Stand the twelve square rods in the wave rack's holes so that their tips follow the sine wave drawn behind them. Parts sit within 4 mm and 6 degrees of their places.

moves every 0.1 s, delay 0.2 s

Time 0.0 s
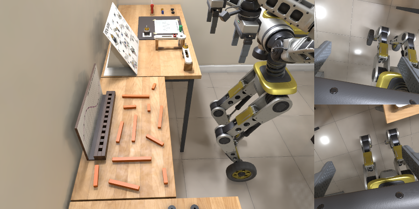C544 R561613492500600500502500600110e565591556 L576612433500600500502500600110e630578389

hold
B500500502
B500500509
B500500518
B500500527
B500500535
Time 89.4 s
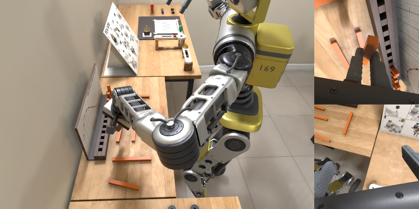C544 R521605521450582472451499587110e582619559 L464670394472594520419466548013e511597322

L499500521489511510500e475495524
L498500519489510509500
L496498519489510509500
L496501518489510509500
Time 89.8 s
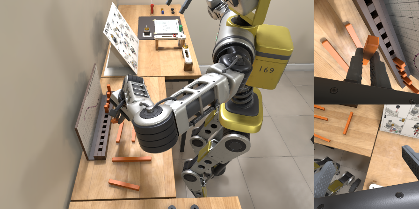C544 R521604521450582473451499587110e582619559 L463669403461592510433465566013e500594331

L495500518489511509500
L494500517489511509500
L494500516489510509500e484496528
L493500515489510509500
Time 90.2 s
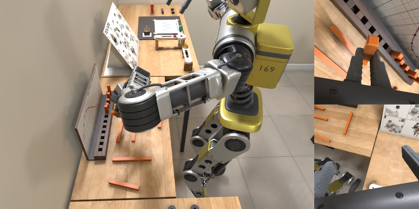C544 R521605521450582472451499587110e582619559 L461669411450587502450469581013e492594343

L492499514489511509500
L491500513490511509500
L492500512490510509500
L491500511489510510500
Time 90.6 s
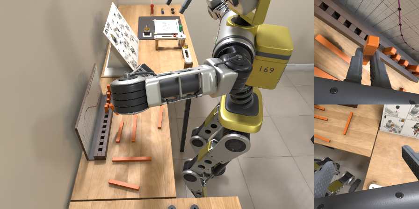C544 R521605521450582473451499587110e582619559 L458669417439579497467478592013e486593354

L490500510489511510500
L489500510489511509500
L489500508490510509500
L488502507491509508500
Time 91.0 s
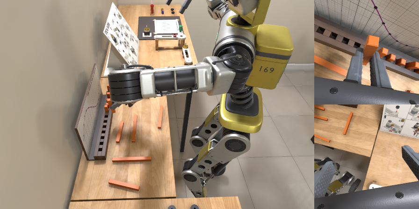C544 R521605521450582473451499587110e582619559 L453669422428569495485490598013e483593363

L486504506493507506500
L486509504496504503500
L487513502
L492513501
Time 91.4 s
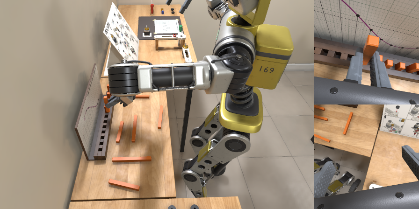C544 R521605521450582472451499587110e582619559 L447671424421562496495500600013e482595369

L496511500
L499508500
L500504500
L500502500
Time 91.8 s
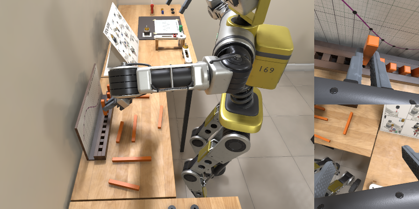C544 R521605521450582472451499587110e582619559 L445676424421562496495500600013e482598370

hold
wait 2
L500501500
L501502500
L501503500
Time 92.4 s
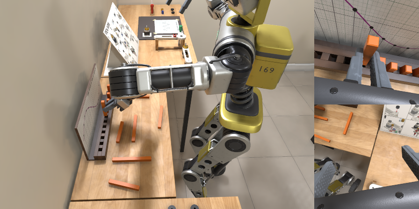C544 R521605521450582472451499587110e582619559 L445677424421562496495500600013e482598370

L500504500
L500504500
L500503500
L500504500
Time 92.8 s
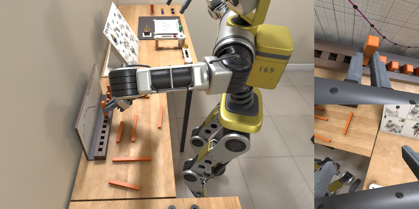C544 R521605521450582472451499587110e582619559 L445678424421562496495500600013e482599370

L500505500
L500506500
L500507500
L500507500
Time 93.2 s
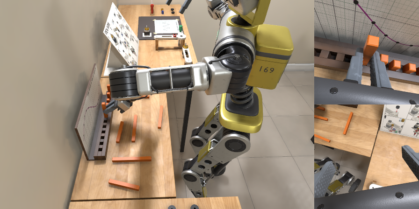C544 R521605521450582472451499587110e582619559 L445680424421562496495500600013e482601371

L500506500
L500505500
L500505500
L500504500
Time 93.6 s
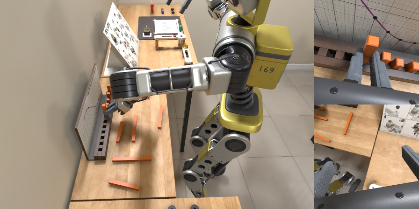C544 R521605521450582472451499587110e582619559 L445683424421562496495500600013e482602372

L500503500
hold
hold
hold
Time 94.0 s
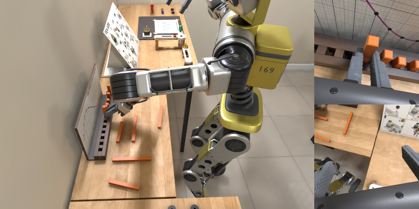C544 R521605521450582472451499587110e582619559 L445685424421562496495500600013e482603372

L500500500500499500514
L500500500500499500508
hold
hold
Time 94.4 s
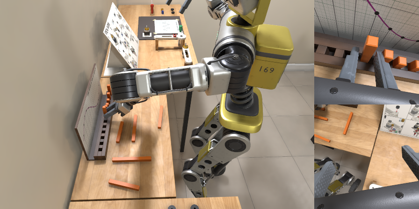C544 R521605521450582472451499587110e582619559 L445685424421562496494500600026e482603372

hold
hold
hold
L505496500
L510492500e499493500
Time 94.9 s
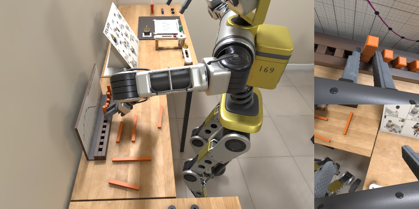C544 R521605521450582472451499587110e582619559 L445685424422562496495500600021e482604372

L515488500
L519486499501499499513
L519485498505497496500
L519489497508494492500
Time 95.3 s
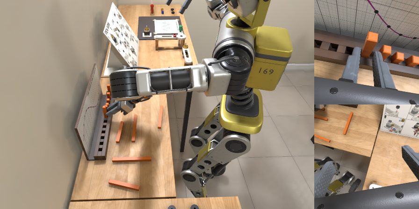C544 R521605521450582472451500587110e581619560 L450681424422562496495500600023e482600372

L516492496509491490500
L512494495510491490500
L510496494511491490500
L509498493511491489500
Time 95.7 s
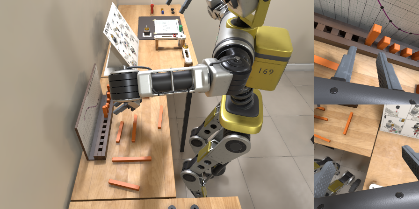C544 R521605521450582472451499587110e581619560 L458676423430571496484489598034e483598365

L508499493510491489500
L507499493510491489500
L505499493510491489500
L504500494511491489500
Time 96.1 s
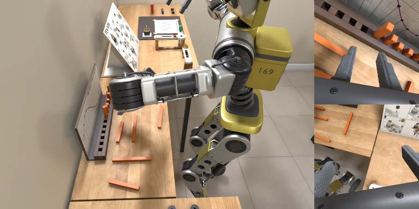C544 R521605521450582472451499587110e581619560 L462675420442582500469477592034e486597355

L505501493511492490500
L505501493510492490500
L504501493510491489500e510498482
L503501494511491489500
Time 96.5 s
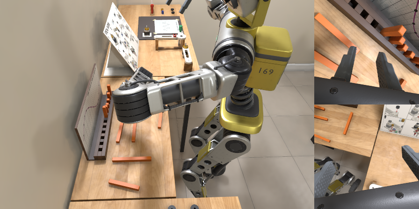C544 R521605521450582472451499587110e581619560 L464675417455589507453469583034e490598346

L503500494511491489500
L503500494510491489500
L503501494510491490500
L503501494510492490500
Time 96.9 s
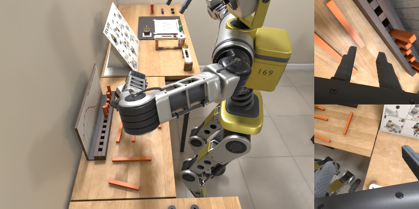C544 R521605521450582472451499587110e581619560 L465675414469593517437466570034e495598338

L502502494511492489500
L501502494511491489500e510501488
L500502495510491489500
L500502495510491489500
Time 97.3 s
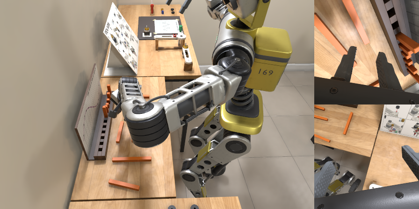C544 R521605521450582472451499587110e581619560 L466676412481594529423467555034e500599332

L500503495511491489500
L500502495511492490500
L500502496510492490500
L499503496510491489500
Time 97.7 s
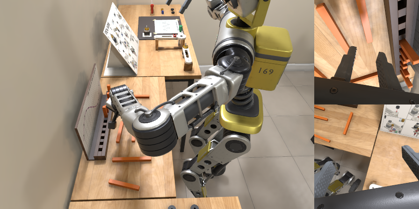C544 R521605521450582472451499587110e581619560 L466677410491590542412473539034e504601327

L499504497511491489500
L498504497511491490500
L498505497510491489500
L497505498510491489500
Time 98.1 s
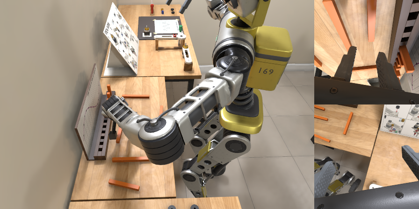C544 R521605521450582472451499587110e581619560 L466678408498583555404483523034e507604325

L496506499509492491500
L496507499508493493500
L496508500506495494500
L496509500504497496500
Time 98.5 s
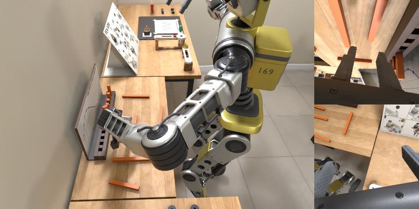C544 R521605521450582472451499587110e581619560 L465681407502575566401495509034e508607324

L496509501502499498500
L497508502
L498506501
L499504500
